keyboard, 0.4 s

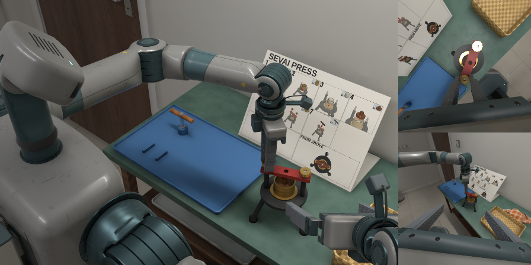R 203 713 613, -17 58 80, 98 16 9, 128. L 142 938 978, 0 100 0, 14 0 -99, 29. Base. Camera 1133, -3 65 76, 100 4 0

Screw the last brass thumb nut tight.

L> k1 e47 x10
